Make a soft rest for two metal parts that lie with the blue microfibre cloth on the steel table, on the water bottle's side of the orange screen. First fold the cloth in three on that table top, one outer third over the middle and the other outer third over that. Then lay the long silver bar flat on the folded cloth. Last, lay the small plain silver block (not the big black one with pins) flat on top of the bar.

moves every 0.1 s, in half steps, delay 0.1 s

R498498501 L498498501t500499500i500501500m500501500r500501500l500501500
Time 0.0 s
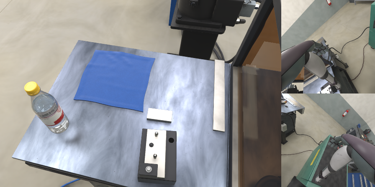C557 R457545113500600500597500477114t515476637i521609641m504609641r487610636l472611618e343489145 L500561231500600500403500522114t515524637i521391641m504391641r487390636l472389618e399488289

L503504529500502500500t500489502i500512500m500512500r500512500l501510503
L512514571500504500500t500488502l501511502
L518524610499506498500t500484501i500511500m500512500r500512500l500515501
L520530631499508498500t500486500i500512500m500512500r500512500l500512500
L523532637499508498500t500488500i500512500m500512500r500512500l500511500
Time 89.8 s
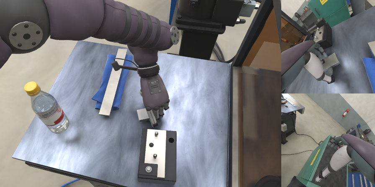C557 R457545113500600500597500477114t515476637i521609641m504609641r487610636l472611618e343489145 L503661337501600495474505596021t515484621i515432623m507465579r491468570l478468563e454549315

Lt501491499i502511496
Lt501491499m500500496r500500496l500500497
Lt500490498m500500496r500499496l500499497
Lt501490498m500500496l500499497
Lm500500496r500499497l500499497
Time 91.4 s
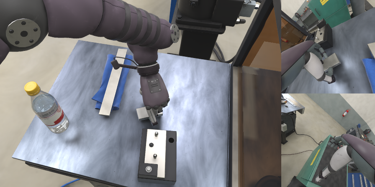C557 R457545113500600500597500477114t515476637i521609641m504609641r487610636l472611618e343489145 L503659337501600495474505596020t516483622i515433622m507463566r490463558l477465552e453548315

L497466505
L498472504
hold
hold
hold
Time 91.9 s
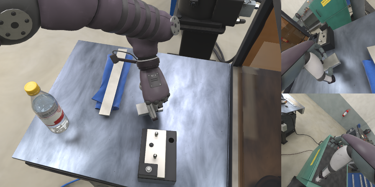C557 R457545113500600500597500477114t515476637i521609641m504609641r487610636l472611618e343489145 L503654338502600495474505596020t516483622i515433622m507463566r490463558l477465552e452544315

hold
L488486510500492500500
L478474521500484500500
L469466531500476500500
L464468535499470498500
L459478539499462498500
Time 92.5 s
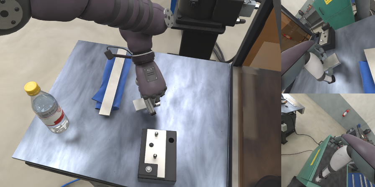C557 R457545113500600500597500477114t515476637i521609641m504609641r487610636l472611618e343489145 L500651341502600495465505594020t516483622i515433622m507463566r490463558l477465552e450541316

L458486540499456498500
L458492543500452500500
L458494543500452500500
L456496544497452500500
L456496544499452498500e470478514
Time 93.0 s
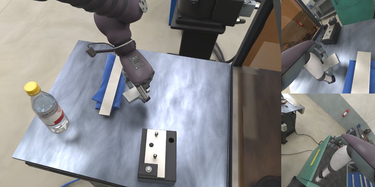C557 R457545113500600500597500477114t515476637i521609641m504609641r487610636l472611618e343489145 L492649350504600495438506578020t516483622i515433622m507463566r490463558l477465552e443534320

L455496543499450498500
L455496543500450500500
L455496543500450500500
L455496545500450500500
L456496544499452498500
